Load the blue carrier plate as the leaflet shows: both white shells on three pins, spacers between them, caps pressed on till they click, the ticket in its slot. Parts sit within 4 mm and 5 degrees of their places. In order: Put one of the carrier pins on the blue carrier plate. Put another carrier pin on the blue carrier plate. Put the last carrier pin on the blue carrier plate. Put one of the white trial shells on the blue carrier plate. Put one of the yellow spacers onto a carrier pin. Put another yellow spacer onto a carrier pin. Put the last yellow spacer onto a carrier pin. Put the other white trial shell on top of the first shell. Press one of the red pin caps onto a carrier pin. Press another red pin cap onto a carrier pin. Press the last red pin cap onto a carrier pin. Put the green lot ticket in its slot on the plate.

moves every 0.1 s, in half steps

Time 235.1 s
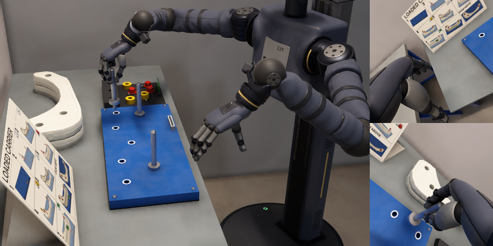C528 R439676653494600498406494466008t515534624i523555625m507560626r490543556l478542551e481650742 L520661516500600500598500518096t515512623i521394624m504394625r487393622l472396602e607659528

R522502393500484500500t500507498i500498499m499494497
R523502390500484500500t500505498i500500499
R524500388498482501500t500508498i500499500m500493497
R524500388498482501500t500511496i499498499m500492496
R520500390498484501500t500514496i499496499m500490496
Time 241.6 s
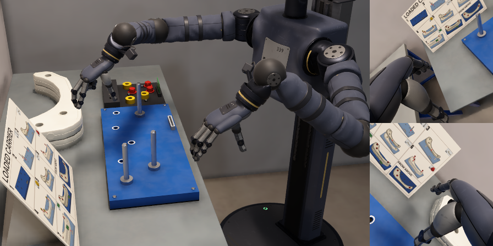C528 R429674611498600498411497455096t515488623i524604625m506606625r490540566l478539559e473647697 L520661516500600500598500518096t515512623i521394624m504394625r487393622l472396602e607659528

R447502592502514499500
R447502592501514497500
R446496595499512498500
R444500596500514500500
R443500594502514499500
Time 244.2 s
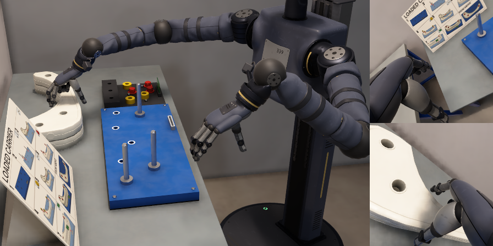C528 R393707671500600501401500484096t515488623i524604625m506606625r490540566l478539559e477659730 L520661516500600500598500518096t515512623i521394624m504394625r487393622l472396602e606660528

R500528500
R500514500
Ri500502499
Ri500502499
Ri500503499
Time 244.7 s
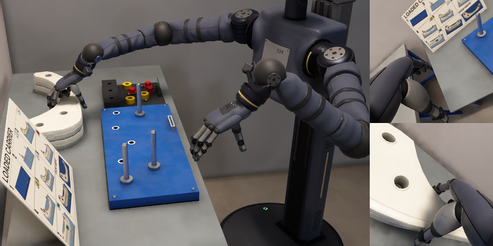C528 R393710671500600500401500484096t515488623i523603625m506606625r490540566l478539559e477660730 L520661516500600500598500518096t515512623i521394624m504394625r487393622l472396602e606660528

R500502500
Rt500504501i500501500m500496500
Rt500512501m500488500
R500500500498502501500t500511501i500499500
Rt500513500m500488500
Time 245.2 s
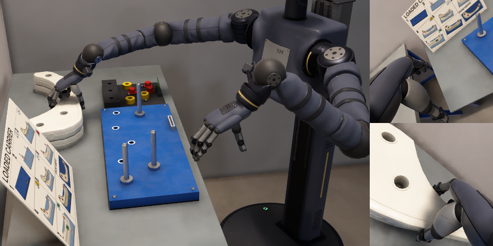C528 R393711671500600500401500485088t515497624i523605625m506596625r490540566l478539559e477660730 L520661516500600500598500518096t515512623i521394624m504394625r487393622l472396602e606660528

R500500500500500500500t500501500i500498501m501500500
Rt500510501i500492502m500498500r500500499l501500499
Rt501523501i499485504m500492500r500500497l501501498
Rt502544494i499473502m500477497l501500497
R500498500t503545491i499473501m500479496r500500497l501500497
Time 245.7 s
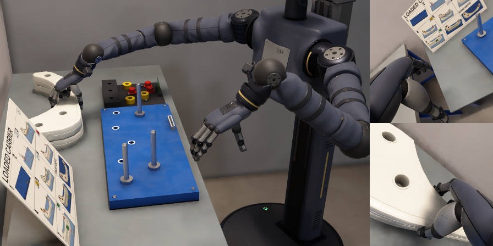C528 R393711671500600500401500485075t515504625i523600626m506588626r490540564l479540557e477660729 L520661516500600500598500518096t515512623i521394624m504394625r487393622l472396602e606660528

R500488500t503545491r500500497l500500498
R500474500i499482501l500500498
R503456501r500500497l500500498
R508442502i499482501l500501498
R521430504r500501497l500501498
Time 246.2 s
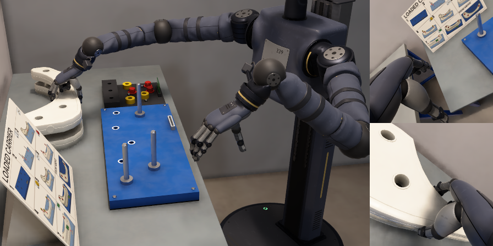C528 R394703671500600500401500485072t515505625i523595626m507588625r490540560l479540554e477657731 L520661516500600500598500518096t515512623i521394624m504394625r487393622l472396602e606660528

R534420508500502500500
R548410512500504500500m499481497r500501498l500501498
R560406512500506500500
R572414514
R584430514500504500500t504544491r500501499l500501499
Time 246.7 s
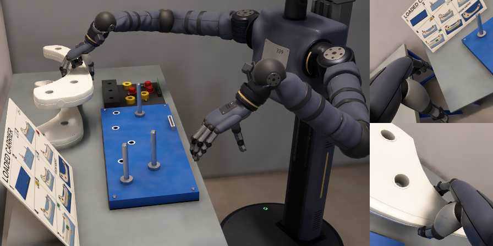C528 R408680674500600500401500488071t514505625i523595626m506589625r490541557l478541551e480650740 L520661516500600500598500518096t515512623i521394624m504394625r487393622l472396602e606660528

R596456515500504500500
R604480510500504500500
R605494486502504499500t505543491r500502499
R601498459502504499500
R588498432499504498500
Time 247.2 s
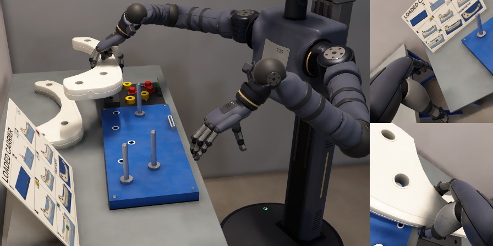C528 R435675673499600501400499492071t515505625i523595626m506588625r490543556l478542550e484648749 L520660516500600500598500518096t515512623i521394624m504394625r487393622l472396602e606660528

R577496417499504498500
R567498407502504499500t503541492i499482501m500482497
R559500402502504499500t503539493i499483501m500483497
R560502399500504500500t503538494i500484502e465488402
R560500399500504500500t503537494i500485501m499484498e472462403 Le506496499
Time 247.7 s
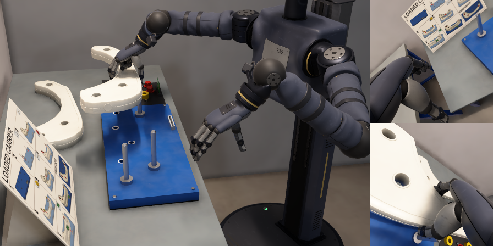C528 R453675648500600501400500496071t516505625i523595626m506589625r490543555l478542550e475648727 L520661516500600500598500518096t515512623i521394624m504394625r487393622l472396602e606660528

R558498403t503536495e481444402
R555498407500504500500t503537494e490438405
R554496405500504500500e498432400 Le497502502
R554496405500504500500t502535495m500485498e509428398
R555496407e521428399
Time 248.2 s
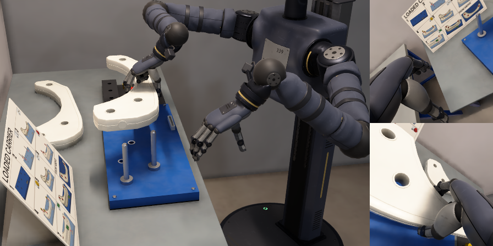C528 R468675622500600501400500500071t516506625i523595625m506589625r490543555l478542550e473631700 L520661516500600500598500518096t515512623i521394624m504394625r487393622l472396602e606660528

R554496412501502502500t502534495i499486501e530430403
R544498427499504503500e531446418
R534502446e523476439
R519508469t502533495m499486498e512498464
R507512484
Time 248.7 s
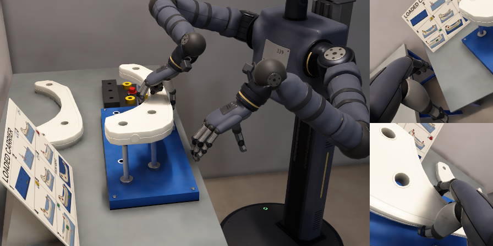C528 R479676604499600502400499502071t515506625i523595625m506589625r490543555l478542550e480620680 L520661516500600500598500518096t515512623i521394624m504394625r487393622l472396602e606660528

R502508495t502532496i500487502
hold
hold
Rt502534495i500485501m500485498
R501498502t502538494i499484501m500484498
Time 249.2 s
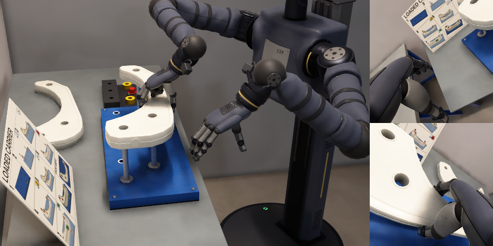C528 R479677604500600501400500502071t515505625i524595626m506589625r490543555l478542550e480621679 L520661516500600500598500518096t515512623i521394624m504394625r487393622l472396602e606660528

Rt503541492i499483501m500482497
R501500502500502500500t503540493
R503506501502502499500t503538494m500483498
R504512500503502501500t503537494i499485501m500484498
R503518501t503536495
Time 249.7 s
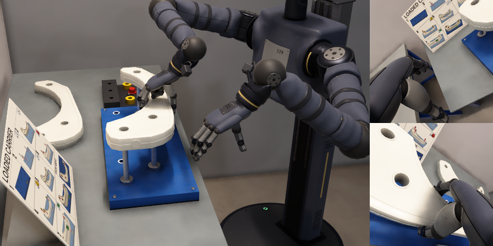C528 R480679604500600502400500503071t515506625i523595626m506589625r490543555l478542550e480622678 L520661516500600500598500518096t515512623i521394624m504394625r487393622l472396602e606660528

R503522501i500486502
R501522502t503535495m499485498
R501528502t503536495
R500538500t503540493i499483501m499483497
R500550500t503542492i499482501m500482497
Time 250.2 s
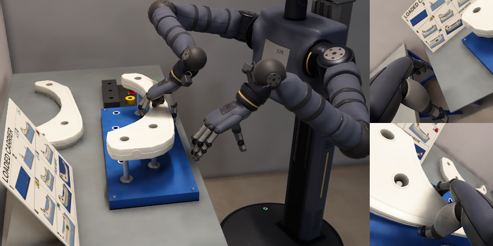C528 R480687604500600502400500504071t515506625i524595626m506589625r490543555l478542550e479626677 L520661516500600500598500518096t515512623i521394624m504394625r487393622l472396602e606660528

R500556500t503543492i499482501m500481497
R501560502t503542492m500482497
R501562502t503540493i499484501
R503556501t503538493m499483497
R500546500
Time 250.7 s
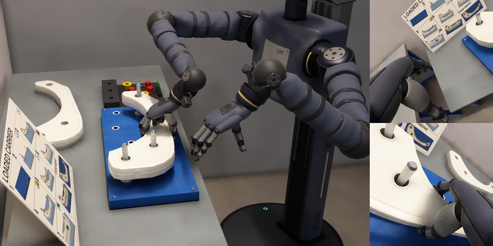C528 R480704604500600502400500504071t515506625i524594626m506588625r490543555l478542550e478635675 L520661516500600500598500518096t515512623i521394624m504394625r487393622l472396602e606660528

R500534500t503537494i499486501m499484498
R500522500t503535495m500485498
R500512500t503534495i500487501
hold
R500500500t503533495m500486498
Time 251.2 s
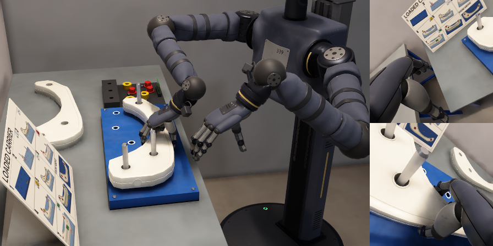C528 R480710604500600502400500504071t515506625i524595625m506589625r490543555l478542550e478638674 L520661516500600500598500518096t515512623i521394624m504394625r487393622l472396602e606660528

Rt503533496
hold
R500500500499500498500t501516500i500494501m500493500
Rt500501500i500500501m500499500
R498500501500500500500t500499500i500502500m500501500
Rt500498500i500502500m500503500
R501492502t500498500i500503500m500504500
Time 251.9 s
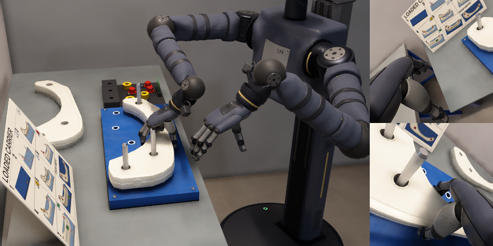C528 R479710604500600502400500504077t515502625i524598625m506590625r490543555l478542550e478638674 L520661516500600500598500518096t515512623i521394624m504394625r487393622l472396602e606660528

R501478502500502500500t500491500i500504501m500508500r500499502l500499501
R500460500500506500500t500488499i500505500m500511500r500496504l501498505
R500444500500508500500i500505499r500499505l500498504
R500428500500510500500r500499503l501498506
R499412498500512500500t500499500i499500500r500501505
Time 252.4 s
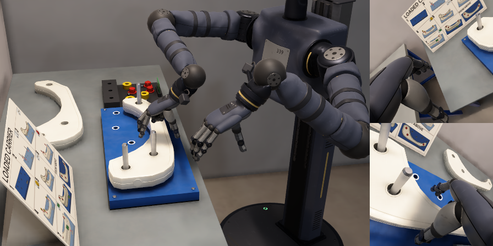C528 R479698604500600502400500509096t515490624i524605625m506602626r490541560l478540555e479632675 L520661516500600500598500518096t515512623i521394624m504394625r487393622l472396602e606660528

R500402504500514500500i500498501l501499504
R498400517500514500500e512434514
R485418543500516500500t500501500r500500502e514418536
R474450575500518500500e504430564
R468478597500516500500e490464584
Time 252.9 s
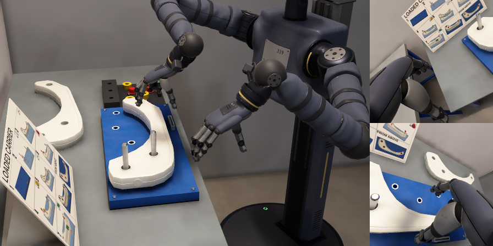C528 R476676613500600501403500524096t515491624i524603625m506602626r490541565l479539559e481614683 L520661515500600500598500518096t515512623i521394624m504394625r487393622l472396602e606660528

R469494603500514500500r500499501e491476590
R471500604500514500500e499474591
R471500604500514500500e501486594
R470498605502514499500
R466500607502514499500
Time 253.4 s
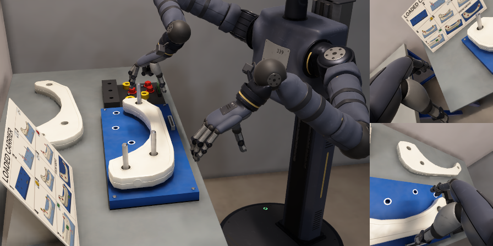C528 R468675641500600500407500537096t515491624i524603625m506602626r490540566l479539559e480610709 L520661516500600500598500518096t515512623i521394624m504394625r487393622l472396602e606660528

R465502605500516500500
R467504604500516500500
R468500601501514502500
R468498601501514502500e526520591
R469500600502514499500
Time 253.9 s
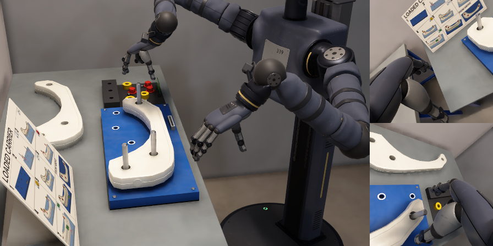C528 R458675669500600500413500549096t515491624i524603625m506602626r490540566l479539559e484616737 L520661516500600500598500518096t515512623i521394624m504394625r487393622l472396602e606660528

R469506600502514499500
R468520598501516502500
R471538595501516502500
R475556586500516500500
R480570574500516500500
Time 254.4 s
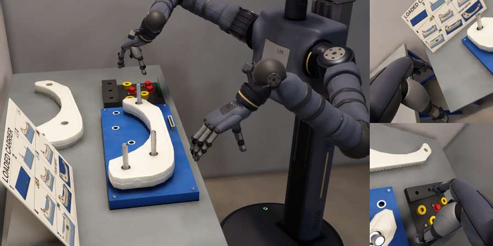C528 R450683695501600500421501561096t515491624i524603625m506602626r490540566l479539559e492629757 L520661516500600500598500518096t515512623i521394624m504394625r487393622l472396602e606660528

R481578564501514502500
R482582558501514502500
R485580547500512500500
R488572532500508500500
R494560517
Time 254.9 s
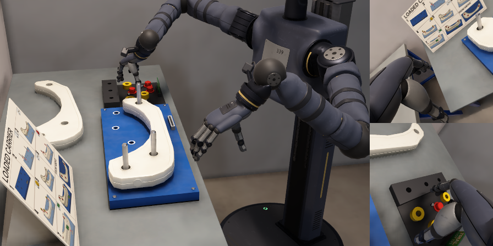C528 R446704709501600500428501570096t515491624i524603625m506602626r490540566l479539559e496638763 L520661516500600500598500518096t515512623i521394624m504394625r487393622l472396602e606660528

R498542508e498520501
R499524503e498518501
R501510502
R500502500
hold
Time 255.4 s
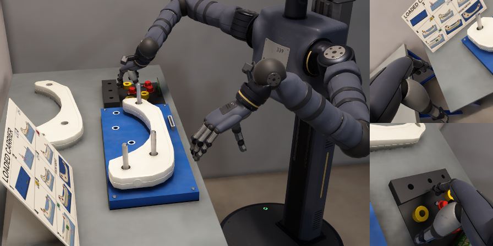C528 R445711710500600500428500570096t515491624i524603625m506602626r490540566l479539559e496641763 L520661516500600500598500518096t515512623i521394624m504394625r487393622l472396602e606660528

hold
R500508500t500511501i500492500m500492500
R501516502t500514501i500489500m500489500
R503524501t500513501i500489500m500489500
R502530499t500510500i500490500m500488500
R499530498t500502500i500501500m500497500
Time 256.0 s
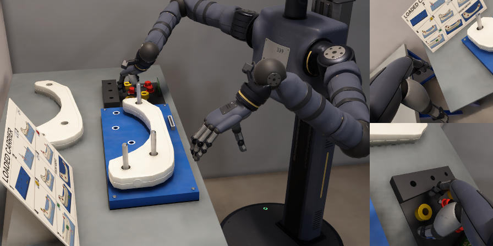C528 R446716710500600500428500570068t515506625i524589626m506589626r490540566l479539559e495642762 L520661516500600500598500518096t515512623i521394624m504394625r487393622l472396602e606660528

R500526500t500510499i500496500m500496499r500500499l500501499
R500520500t500501500i500498500m500497500r499500500l500501500
R500516500t500503500i500492500m500495500l500500501
Rt500501500i500497500m500496501r500500501
R500502500i500497500m500497500
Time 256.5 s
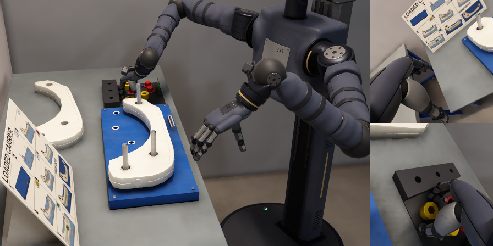C528 R445721710500600500428500570057t515511625i524583626m506583625r490540566l479539560e494643761 L520661516500600500598500518096t515512623i521394624m504394625r487393622l472396602e606660528

Rt501511499i500495500m500494499r500500499l500500499
Rt502525496i499487499m500487497r500500497l500500497
Rt500502500i500497500m500496500r500500499l500501500
R501502502498502501500t499501501i500494500m500497501r500500501l500500501
R499502503t499502500i500497499m500499500
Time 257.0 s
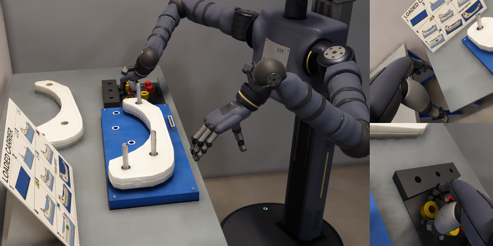C528 R445721710500600500429500570039t516522624i523576626m506575625r490540565l479539559e494643761 L520661516500600500598500518096t515512623i521394624m504394625r487393622l472396602e606660528

R499500503500500500500t501522494i499488497m500490497r500500498l500500498
R500500500t504536486i498481495m500482494r500500497l501500497
Rr500500497
R500498500t503530489i499484496m500486496r500500497l501501497
R501488502t502525492i499487497m500488497r500500497
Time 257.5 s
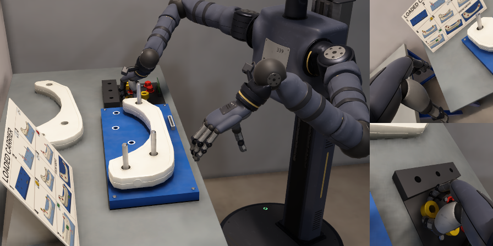C528 R445721710500600500429500570030t516526624i524571625m506572624r490540562l479539556e494643761 L520661516500600500598500518096t515512623i521394624m504394625r487393622l472396602e606660528

R499472503t501519495i499490498m500491498l500501498
R498452501t500513497i498493499m500493498r500501497l500500498
R501436497t500509498i499495499m500495499l500500498
R504422491500494500500t500506499i499496499m500497499r500501497l500501498
R506416483500488500500t500504499i499498499m500498499l500501498
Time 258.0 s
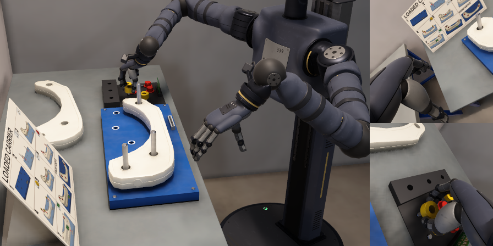C528 R445707710500600499428500569032t515525624i524571625m506572625r490541558l479540553e497641764 L520661516500600500598500518096t515512623i521394624m504394625r487393622l472396602e606660528

R509424476500476500500t500503500i499498500m500499500r500501499l500501499
R511436471502466499500t501504499r500501501l500500501
R511442466502462499500t501508498i500496499m500497499
R512442464500462500500t501509498i500495499m500496499r499501500l501500500
R511444462500462500500m500495498r499501498l500500499
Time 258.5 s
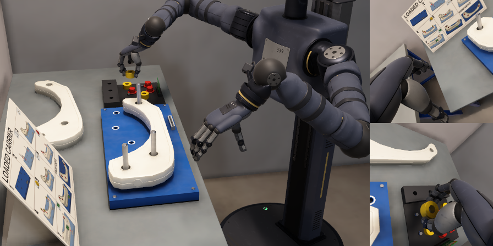C528 R448689702500600500411500545032t515525624i524571625m506572625r490542558l478541553e499639766 L520661516500600500598500518096t515512623i521394624m504394625r487393622l472396602e606660528

R511448462500462500500t501511498i499494499m500494499
R513456458498462501500l500501499
R515464454500464500500i499494499e498482497
R517468449500464500500t501510498
R518472442500462500500t501508498i499495499m500496498
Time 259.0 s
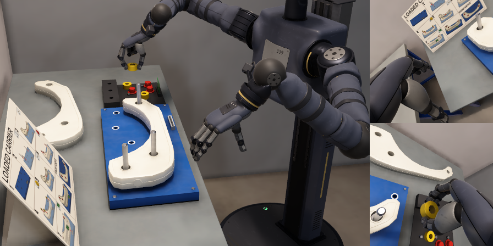C528 R452677690500600500401500511031t515525624i524571625m506572625r490543556l478542551e498635765 L520661516500600500598500518096t515512623i521394624m504394625r487393622l472396602e606661528

R520486438499462498500t501506499i499496500m500497499
R521496440499462498500t500505499i499497500m500498499l500499500
R518500443498464501500t500506499r500500501l501499501
R514504448498468501500t500505499
R511510462499478498500i500497499r500499502l501499501
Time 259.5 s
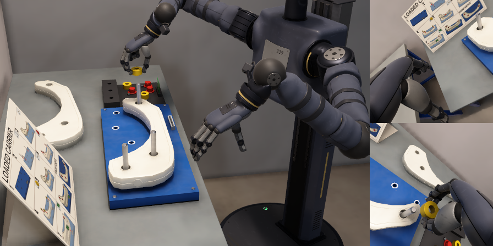C528 R457676674500600500403500477032t516524624i523571626m506572625r490543557l478541552e494632760 L520661516500600500598500518096t515512623i521394624m504394625r487393622l472396602e606661528

R507514475499486498500t500504499l500499501
R505518488i500498499r500499502l500499502
R503520494t500507499i499497500
Rt501510498i499496499m500496499r500501500l501501500
Rt501513498i499494499m500495499r500501498l501501498
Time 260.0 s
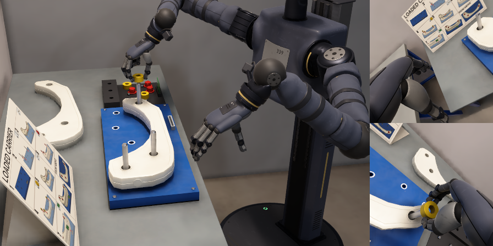C528 R459680670501600500404501471032t516524624i524571625m506572625r490542559l478540554e492632758 L520661516500600500598500518096t515512623i521394624m504394625r487393622l472396602e606661528

R500500500t501511498
Rt500509498r500501498l500501498
Rt500506499i500496500m500496499
R500504500t500504499i500497499m500497499
R502510499t500503499i500498499m500498499r500499501l500499501
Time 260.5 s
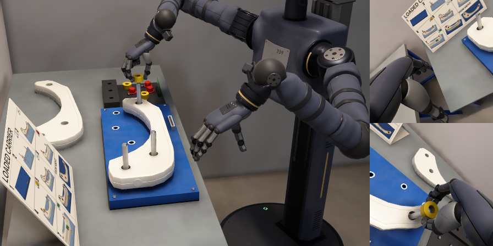C528 R459680670501600500404500471032t516524624i524571626m506572625r490543557l478542551e492632758 L520661516500600500598500518096t515512623i521394624m504394625r487393622l472396602e606661528

R503514501t500502500m500499500r500499503l501499503
R501516502t500505499i499499500r500499503l501499503
R500520500t501509498i499497500m500497499
R500528500t501511498i499495500m500495499r500500499l500500499
R500544500r500501497
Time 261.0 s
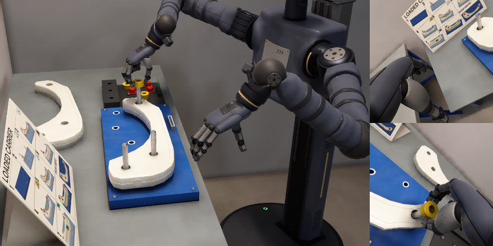C528 R459685670501600500404500471032t516525624i524571626m506572625r490542560l479541554e492634758 L520661516500600500598500518096t515512623i521394624m504394625r487393622l472396602e606661528

R500556500t500509499l500500498
R502558499t500507499i499496499m500497499l500501498e494508494
R503554501t500505499i500497499m500498499l500501499
R501540502t500503499i500498499r500499501l500500501
R499528503t500502499m500499499r500499502l501499502
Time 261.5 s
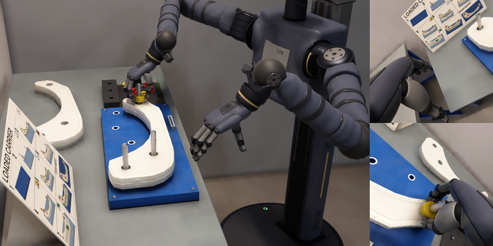C528 R459700670501600500404501471032t516524624i524571625m506572625r490542557l478541552e491637757 L520661516500600500598500518096t515512623i521394624m504394625r487393622l472396602e606661528

Ri499498500m500499500r500499503l501499503
R501504502t500505499r500499503
Rt500509498i499496499m500496499r500500501
Rt500512498i499494499m500494499r500501498l500500499
Rt500508499i500495499m500496499r500500498
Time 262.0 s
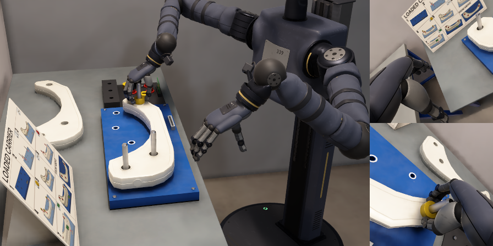C528 R459701670500600500404500471032t516525624i524571625m506572625r490542560l479540554e491638757 L520661516500600500598500518096t515512623i521394624m504394625r487393622l472396602e606661528

R500500500t500502500i500499500m500499500r500499500
R500498500t500498500i500501500m500501500l500500501
Rt500497500i500503500m500503500
R500496500t500496500i500504500m500504500r500500501
R500486500t500496500i500505500m500505500
